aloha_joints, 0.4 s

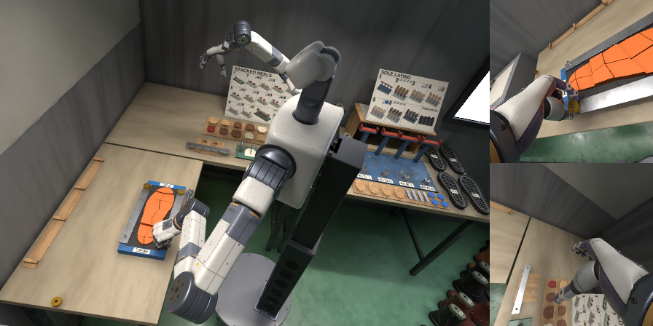R joints 72 62 -43 112 -112 94 -141, 538 -317 432, 0 0 -100, 100 0 0, 96, tips 15 -12 123, 21 106 124, 4 106 125, -13 107 122, -28 104 102. L joints 6 62 -54 131 1 -85 101, 349 294 55, 0 0 -100, -83 -56 0, 5, tips -2 -32 125, 30 -59 126, 7 -45 70, -10 -42 62, -22 -41 56. Torso joints 816. Camera -39 786 1066, 22 -70 -68, -89 -43 16
[0.097, 1.086, -0.943, 2.294, 0.010, -1.488, 1.766, 0.05, -0.002, -0.032, 0.125, 0.030, -0.059, 0.126, 0.007, -0.045, 0.070, -0.010, -0.042, 0.062, -0.022, -0.041, 0.056, 1.261, 1.088, -0.754, 1.960, -1.961, 1.645, -2.457, 1.00, 0.015, -0.012, 0.123, 0.021, 0.106, 0.124, 0.004, 0.106, 0.125, -0.013, 0.107, 0.122, -0.028, 0.104, 0.102, 0.816]

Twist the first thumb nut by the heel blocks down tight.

[0.096, 1.084, -0.944, 2.292, 0.007, -1.486, 1.766, 0.21, 0.010, -0.022, 0.124, 0.019, -0.070, 0.126, 0.007, -0.045, 0.069, -0.010, -0.042, 0.061, -0.022, -0.041, 0.056, 1.260, 1.089, -0.754, 1.960, -1.960, 1.645, -2.458, 1.00, 0.015, -0.012, 0.123, 0.021, 0.106, 0.124, 0.004, 0.106, 0.125, -0.013, 0.107, 0.122, -0.028, 0.104, 0.102, 0.816]
